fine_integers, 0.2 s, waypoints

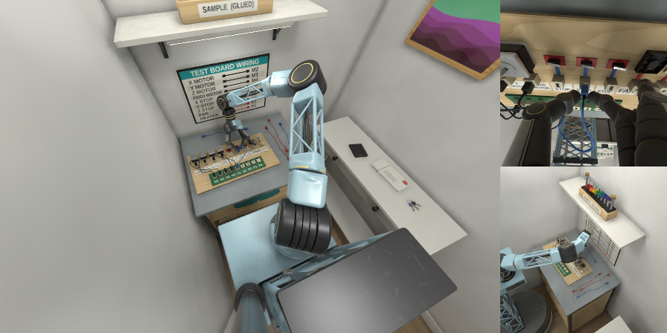R 664 0 71, -48 -1 -88, 3 -100 -1, 12, tips 0 -17 175, 30 102 174, 0 18 178, -30 106 171. Base. Camera 5 177 900, 50 -20 -84, -37 -93 0
66405,-13,7115,30408,535,-7852,1211,0,-1741,17481,3034,10225,17385,0,1800,17823,-3034,10630,17140,0,0,0

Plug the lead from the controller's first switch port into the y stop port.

67141,-28,9316,30407,527,-7851,1730,0,-2119,17539,3034,10912,16965,0,1930,17779,-3034,11173,16765,16,-6,-8
